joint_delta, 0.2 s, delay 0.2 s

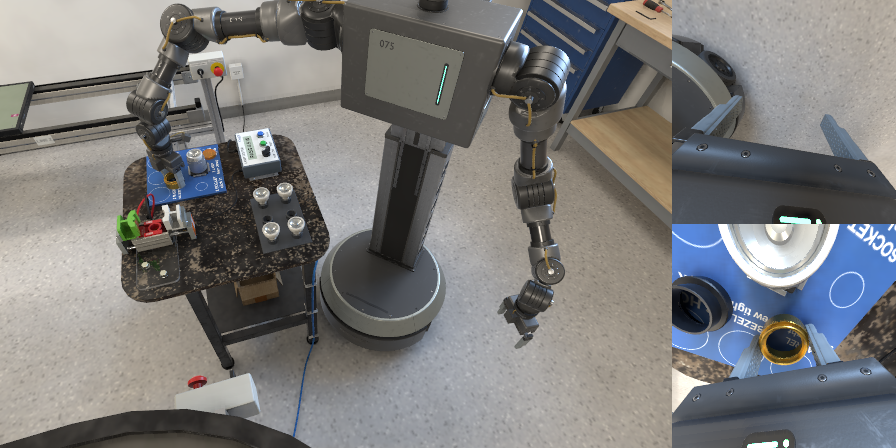R joints 72 74 -118 72 -45 8 -82, 356 -672 777, 0 0 -100, 9 100 0, 59. L joints -18 14 29 65 -34 -51 -48, 180 490 519, 0 0 -100, 77 64 0, 110. Torso joints 790. Base. Camera 968 245 1730, -57 -29 -77, -47 88 2

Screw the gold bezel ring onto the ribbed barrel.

R541527511535451483493490 L500500500499500501500500 B500500500
